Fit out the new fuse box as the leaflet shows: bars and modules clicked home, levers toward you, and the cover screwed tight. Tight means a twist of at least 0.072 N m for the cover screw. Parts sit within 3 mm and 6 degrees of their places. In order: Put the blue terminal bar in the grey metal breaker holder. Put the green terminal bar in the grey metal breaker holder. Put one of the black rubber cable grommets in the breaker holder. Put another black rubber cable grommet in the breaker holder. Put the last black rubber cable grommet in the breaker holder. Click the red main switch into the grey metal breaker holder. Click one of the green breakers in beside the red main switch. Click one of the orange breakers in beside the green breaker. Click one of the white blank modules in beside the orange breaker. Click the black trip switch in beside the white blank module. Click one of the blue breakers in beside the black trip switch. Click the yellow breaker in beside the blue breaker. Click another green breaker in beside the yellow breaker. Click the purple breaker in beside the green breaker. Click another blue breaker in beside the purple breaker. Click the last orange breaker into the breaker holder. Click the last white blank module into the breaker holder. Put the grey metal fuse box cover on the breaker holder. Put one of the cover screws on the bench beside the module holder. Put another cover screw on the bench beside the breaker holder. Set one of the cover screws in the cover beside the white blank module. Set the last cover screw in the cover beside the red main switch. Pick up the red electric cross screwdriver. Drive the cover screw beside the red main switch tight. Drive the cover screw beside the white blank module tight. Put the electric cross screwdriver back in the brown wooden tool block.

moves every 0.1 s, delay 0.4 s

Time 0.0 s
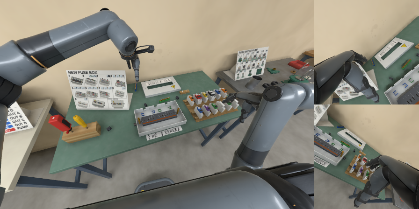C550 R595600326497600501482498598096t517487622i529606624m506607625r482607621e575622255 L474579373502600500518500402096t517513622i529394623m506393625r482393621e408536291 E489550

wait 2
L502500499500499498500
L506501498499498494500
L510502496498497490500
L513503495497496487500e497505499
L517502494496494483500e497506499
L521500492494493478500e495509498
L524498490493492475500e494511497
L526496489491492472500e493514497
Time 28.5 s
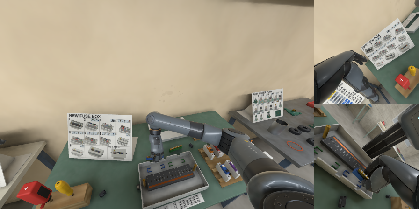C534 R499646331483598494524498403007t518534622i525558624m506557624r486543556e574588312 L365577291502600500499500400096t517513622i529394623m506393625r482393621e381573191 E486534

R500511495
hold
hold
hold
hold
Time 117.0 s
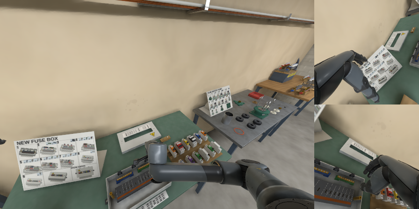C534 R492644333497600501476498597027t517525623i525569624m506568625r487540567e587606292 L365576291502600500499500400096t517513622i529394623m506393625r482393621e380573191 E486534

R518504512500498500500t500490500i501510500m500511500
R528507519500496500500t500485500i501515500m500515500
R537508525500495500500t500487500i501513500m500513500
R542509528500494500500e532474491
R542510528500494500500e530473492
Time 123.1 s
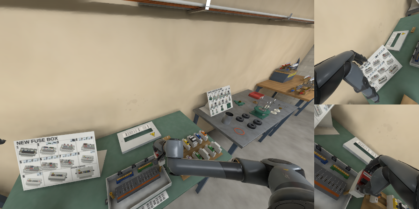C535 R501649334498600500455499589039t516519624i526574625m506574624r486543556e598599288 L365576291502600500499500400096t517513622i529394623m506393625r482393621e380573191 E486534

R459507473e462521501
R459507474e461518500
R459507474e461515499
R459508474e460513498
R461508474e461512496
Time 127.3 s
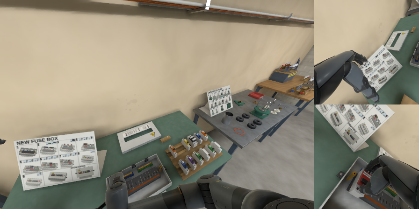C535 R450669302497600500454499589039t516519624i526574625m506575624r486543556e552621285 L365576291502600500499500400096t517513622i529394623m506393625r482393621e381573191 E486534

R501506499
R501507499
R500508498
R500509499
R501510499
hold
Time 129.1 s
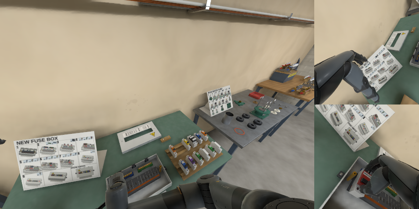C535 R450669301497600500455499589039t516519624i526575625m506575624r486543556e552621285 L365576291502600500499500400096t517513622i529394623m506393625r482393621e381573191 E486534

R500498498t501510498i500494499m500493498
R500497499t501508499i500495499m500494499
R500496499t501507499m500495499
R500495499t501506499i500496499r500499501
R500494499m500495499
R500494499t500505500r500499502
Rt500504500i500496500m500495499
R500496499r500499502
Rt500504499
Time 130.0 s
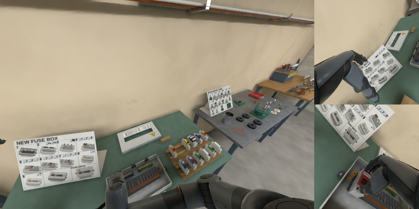C535 R451669301497600499454500589041t516518624i526576625m506576625r486543556e552621285 L365576291502600500499500400096t517513622i529394623m506393625r482393621e381573191 E486534

Rr500500502
Rt500503500i500497500m500497499r500500501
Rt500501500i500499500m500499500r500500499
R500495499t500499500i500501500m500501500r500500499
R500487499t500499500i500501500m500501500
R501479499t500498500i500502500m500502500
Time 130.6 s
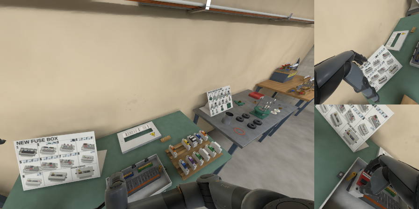C535 R450668301497600499454499589042t516518624i526576625m506576625r487542560e552621285 L365576291502600500499500400096t517513622i529394623m506393625r482393621e381573191 E486534

R501475499t500494500i501505500m500505500r500499503
R501476500t501493500i501506500m500506500r500499505
R500485501500500500500m500504499r500499506
Rm500502499r500500505
Rt500499500r500500503
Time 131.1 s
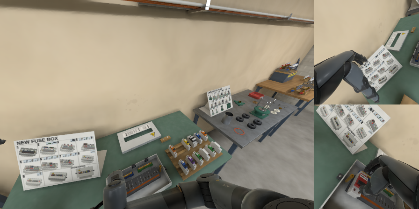C534 R450660301497600499454499589047t516516624i526579625m506579625r487541559e552620286 L365576291502600500499500400096t517513622i529394623m506393625r482393621e380573191 E486534

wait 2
Rt500498500i500503500m500495499
Rt500491501i501511501m500482490
Rt500483500i502517500m500464469
Rt500481498i502516499m500468461
Rt500486497i501511497m500482463
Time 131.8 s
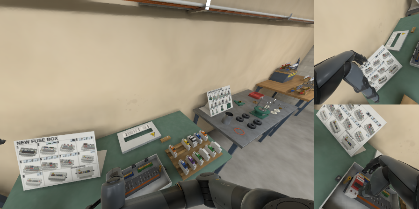C534 R450656301497600499454499589057t517510624i527583625m506583624r487540566e551620287 L365576291502600500499500400096t517513622i529394623m506393625r482393621e380573191 E486534

Rm500495480
hold
Rm500499497
hold
Rt500505502i500501500m500500499
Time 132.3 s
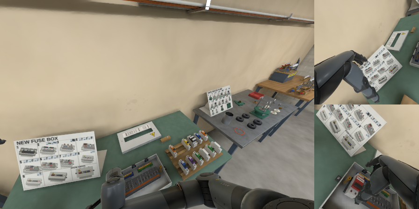C535 R450656301497600499454499589068t517489622i529602625m506544580r487540566e551620287 L365576291502600500499500400096t517513622i529394623m506393625r482393621e380573191 E486534

R507500502t500513502i499496500e507497504
R516500505t500518502i499490500
R529499509i499489500
R540499513t500510500i499490500
R547500516t500509500i499490500e547491501
R549500517t500505500i499491500e549487500
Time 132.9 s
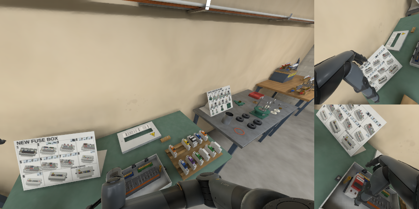C534 R452656302497600500454499589059t517496624i528598625m506544575r487540566e555620288 L365577291502600500499500400096t517513622i529394623m506393625r482393621e381573191 E486534

R548499517t500503500i500497500e548485497
R547500517501500499500t500501500i500497500e546482495
R547500517e545479494
R547500516e544476492
R546500516t500502499i500496499m500500499e541472490
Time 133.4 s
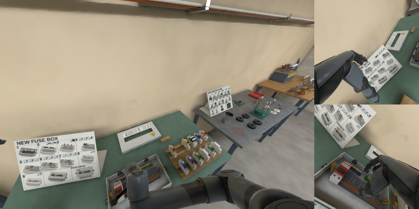C535 R474656310496600500454499589035t517511624i527582625m506544575r487540566e579614287 L365577291502600500499500400096t517513622i529394623m506393625r482393621e380573191 E486534

R546500516t500498500i500500499m500500499e539469489
R546501516t500500499i500501500m500500501e536467489
R546502517m500500501e533465488
R547501519t500501500e530461488
R548500519e526459488
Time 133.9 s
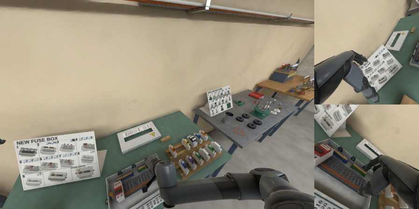C535 R499656319497600500454498589032t517513624i526578625m506544575r487540566e602601282 L365577291502600500499500400096t517513622i529394623m506393625r482393621e380573191 E486534

R548500519e522459489
R547501518
R547501518
R546501519
R546501519
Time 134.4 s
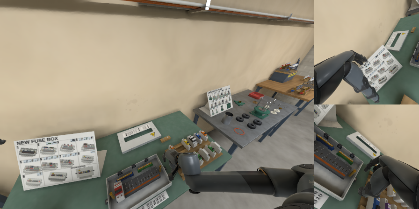C535 R525656328497600500454498589033t517512624i527580625m506544575r487540566e617580276 L365577291502600500499500400096t517513622i529394623m506393625r482393621e380573191 E486534

R546501518
R546501518
R547502518
R541505516
R532510513
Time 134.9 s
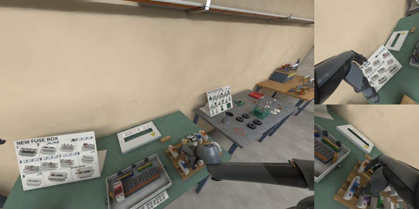C535 R550657338497600500454498589033t517512624i527580625m506544575r487540566e623562271 L365576291502600500499500400096t517513622i529394623m506393625r482393621e380573191 E486534

R521512509
R513511506
R506506503
R502502501
hold
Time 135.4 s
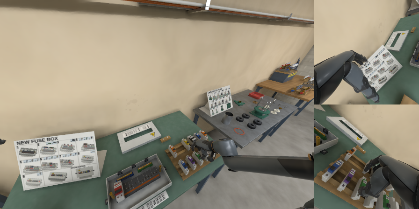C534 R571660347497600500454498589033t517512624i527580625m506544575r487540566e623558270 L365576291502600500499500400096t517513622i529394623m506393625r482393621e380573191 E486534

hold
R500503501500504500500t500498500i500501500
R500507501500508500500i500502500
R500509501500510500500
R501510501500510500500i500501500
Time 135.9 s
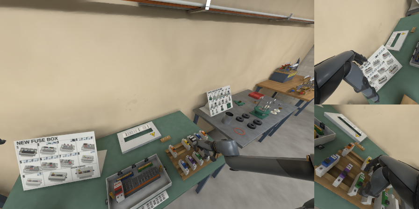C534 R573662348497600500454498589033t517512624i527580625m506544575r487540566e623559270 L365576291502600500499500400096t517513622i529394623m506393625r482393621e380573191 E486534

R500511501500507500500
R500511500e499510500
R500509500e499507501
R500507500e499506501
R500504500
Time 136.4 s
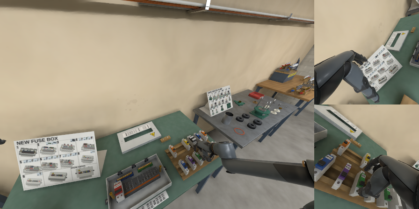C534 R573667348497600501468499595036t517511624i527582625m506544575r487540566e623566269 L365576291502600500499500400096t517513622i529394623m506393625r482393621e380573191 E486534

hold
hold
R500501500t500505500i500495500
hold
hold
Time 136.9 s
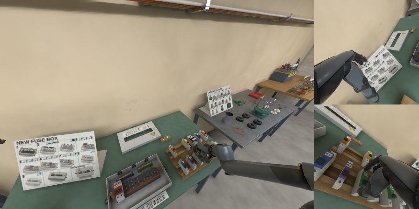C534 R573670348497600501469498595036t517511624i527582625m506544575r487540566e623568269 L365576291502600500499500400096t517513622i529394623m506393625r482393621e380573191 E486534

Rt500503500i500495500
Rt500503500i500495500
Rt500503500i500495500
Rt500499500i500494500
Ri500494500
Rt500504499i500496499m500500499
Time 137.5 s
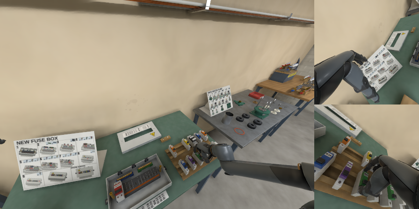C534 R573670348497600501469498595029t517515624i526577625m506544575r487540566e623569269 L365576291502600500499500400096t517513622i529394623m506393625r482393621e380573191 E486534

R501498499t501514498i499490498m500500497r500500498
R501492499t502523496i499484495r500500497
R500481500t502523496i498481495m500500497
R500468500t503522495i498479494m500500497r500500497
R499459500m500500497r500500497
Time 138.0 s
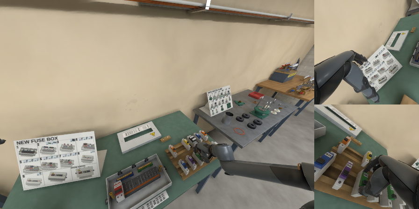C535 R573669348497600501469498595027t517515624i526573625m506544575r487540566e623568269 L365576291502600500499500400096t517513622i529394623m506393625r482393621e380573191 E486534

R497455499m500500497
R487462495m500500497r500500497
R471479489
R460493485t505521496m500500497r500501497
R455499482
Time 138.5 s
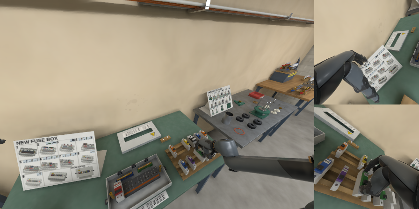C535 R573655348497600501469498595023t515518623i526573625m506544570r487540561e623551269 L365576291502600500499500400096t517513622i529394623m506393625r482393621e380573191 E486534

R454501481m500500497
R453500481m500501498r500501499
R451500483e495541510
R450502484e490546513
R450504485e485550514
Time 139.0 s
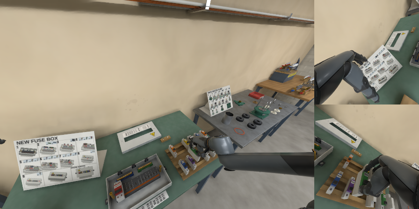C535 R555647341497600501469499595024t516518623i526573625m506544566r487541558e623556270 L365576291502600500499500400096t517513622i529394623m506393625r482393621e380573191 E486534

R450505486e479552515
R450504488e473549516
R451505488e469545516
R452506487e466542516
R452506486e463539515
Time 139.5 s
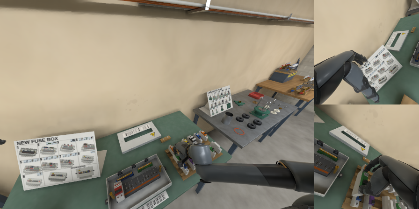C535 R529649332497600501469499595024t516518623i526573625m506545564r487542557e616582277 L365577291502600500499500400096t517513622i529394623m506393625r482393621e380573191 E486534

R452507485e460534513
R453508482e458530510
R454509480e458527507
R455510480e458524505
R456510480e457521503
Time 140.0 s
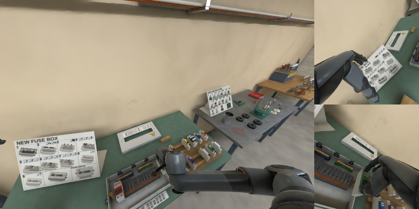C535 R503652325497600501469499595024t516518623i526573625m506545564r487542557e597603285 L365576291502600500499500400096t517513622i529394623m506393625r482393621e380573191 E486534

R456509480e457518501
R456510480e457515499
R458512480e459512497
R466513482e466509496
R475511487
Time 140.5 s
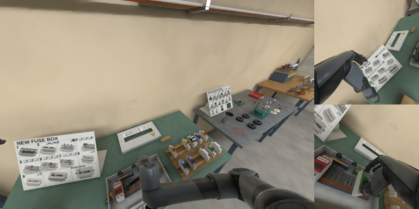C535 R478657315498600501469499595024t516518623i526573625m506545564r487542557e574616288 L365577291502600500499500400096t517513622i529394623m506393625r482393621e380573191 E486534

R485509493
R492506496
R496504498t505522496i498479494m500500499r500501499
hold
hold
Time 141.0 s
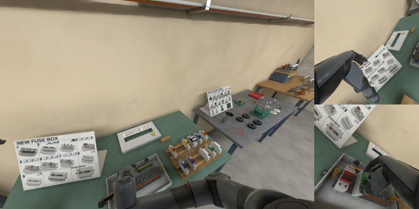C534 R460664306498600501469499595024t516518623i526573625m506545564r487542557e558620286 L365577291502600500499500400096t517513622i529394623m506393625r482393621e381573191 E486534

hold
R500500500
R499500500500500501500
R498501500
R497501500500501501500
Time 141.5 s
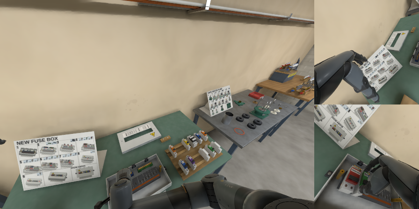C535 R458665305497600501469499595024t517518624i526573625m506545563r486543556e556621285 L365577291502600500499500400096t517513622i529394623m506393625r482393621e381573191 E486534

R498502499
R499503500
R500503500
R500503500
R500503500
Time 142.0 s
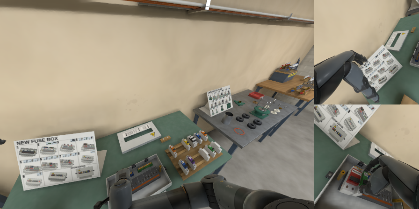C535 R457666305496600501470498595024t517518624i526573625m506545563r486543556e556621285 L365577291502600500499500400096t517513622i529394623m506393625r482393621e381573191 E486534

R500502500
hold
hold
R500502500
R501503500
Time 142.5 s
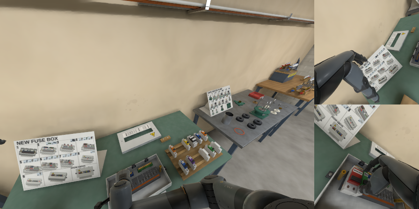C535 R457668305496600501470498595024t517518624i526573625m506545563r486543556e556621285 L365577291502600500499500400096t517513622i529394623m506393625r482393621e380573191 E486534

R500504499
R500503499
R500503500
R500504500
R501505500
R500506500
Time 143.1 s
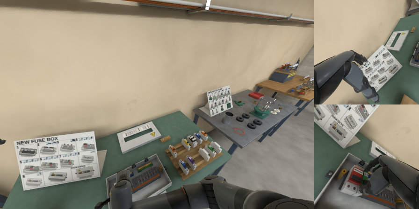C535 R457669305496600501470498595024t517518624i526573625m506545563r486543556e555622284 L365577291502600500499500400096t517513622i529394623m506393625r482393621e380573191 E486534

R500507500
R500508500
hold
hold
hold
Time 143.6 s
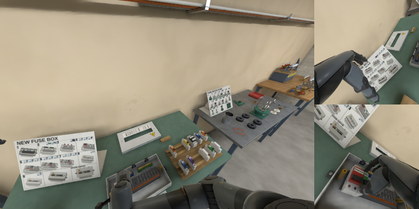C534 R457670305495600501470498595024t516518624i526573625m506545563r486543556e555622284 L365576291502600500499500400096t517513622i529394623m506393625r482393621e380573192 E486534

R501506500t504517497i498483496
R501505500t504513498i499487497
R500503500t504511499i499489498
R500502500t504509499i499491498
R500500500t503508499i499492499
R500499499t503507499i499493499m500500501r500499501
R500498499i499494499m500500502r500499502
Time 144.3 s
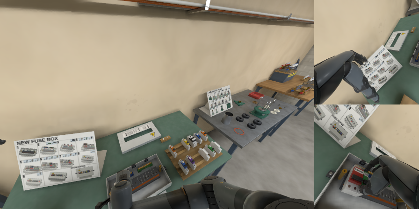C534 R457670305496600500470498595024t517518624i526573625m506545563r486543556e555622284 L365577291502600500499500400096t517513622i529394623m506393625r482393621e380573191 E486534

R500496500t502506500e500498504
R500495500m500500502r500499502
R500494500i499494499m500499502
Rt502506499m500499502r500500502
R500497499
Rt501505499m500500501
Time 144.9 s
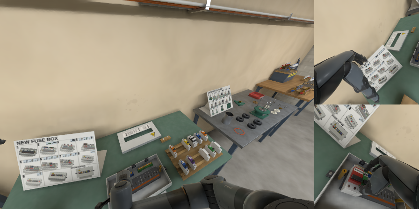C535 R457669305496600501469498595026t518517624i526574625m506545565r487542558e556621285 L365576291502600500499500400096t517513622i529394623m506393625r482393621e381573191 E486534

Rm500500501r500499501
Rt500504499i499496499
Rt500501500i500499500r500500499
R500498500t500499500i500501500m500500499r500501499
R500493500t500498500i500501500
R502488501t500498500i500502500
R510483508t500495500i501506500m500500502r500499502
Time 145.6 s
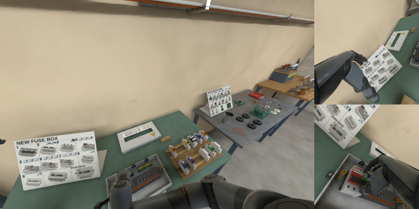C535 R457668305496600501469498595025t518517624i526574625m506544568r487541561e556621285 L365576291502600500499500400096t517513622i529394623m506393625r482393621e380573191 E486534

R521481516500499499500t500495500i501507500m500500505r500499505
R531487523500499498500t499496500m500500506r500499505e529490510
R538494528m500500505r500499504e536488508
R540498530m500500503r500499503e539487505
R541499529m500500502e539486502
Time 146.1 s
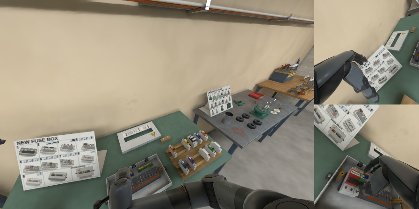C534 R460662307496600501469498595031t518513624i526578625m506544568r487541561e560620287 L365577291502600500499500400096t517513622i529394623m506393625r482393621e381573191 E486534

R541500530r500500501e538484501
R541500531e537482500
R541500531e535480499
R542500531e533479498
R541500530e530479497
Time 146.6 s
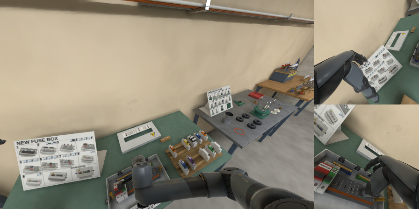C535 R480659322497600501469498595036t517510624i527582625m506544574r487540566e580612289 L365577291502600500499500400096t517513622i529394623m506393625r482393621e380573191 E486534

R540500530e527478497
R541500531e525477497
R541500531e523476497
R541500531
R540501530
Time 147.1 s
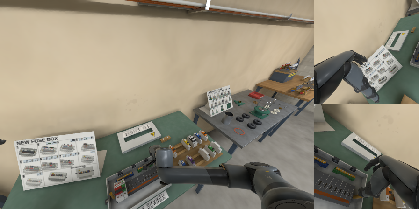C535 R502659339497600501468499595036t517510624i527582625m506544575r487540566e597601288 L365577291502600500499500400096t517513622i529394623m506393625r482393621e380573191 E486534

R536505527
R531510523
R521514515
R512515509
R504515503
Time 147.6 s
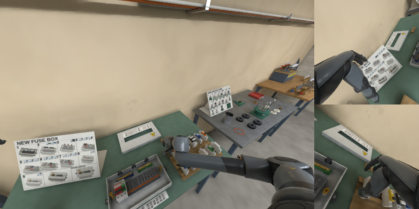C535 R523660355497600501469499595036t517510624i527582625m506544575r487540566e606590287 L365577291502600500499500400096t517513622i529394623m506393625r482393621e380573191 E486534

R501514500
R500511499
R500509500
hold
hold
